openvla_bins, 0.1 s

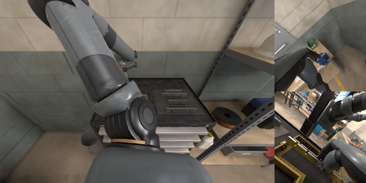R -72 19 558, 1 85 52, 5 52 -85, 0, tips 16 40 123, 24 55 124, 6 54 124, -13 42 57. L -442 80 59, 0 78 63, 100 6 -7, 96, tips 17 13 122, 29 -106 123, 6 -107 125, -18 -107 121. Head -85 39. Camera 437, 0 -78 -63

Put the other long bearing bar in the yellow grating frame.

128 129 128 130 128 128 0 128 128 128 128 128 128 128 128 128 128 128 128 128 128 128 128 128 128 255 128 128 128 128 128 128 128 128 128 128 128 128 128 128
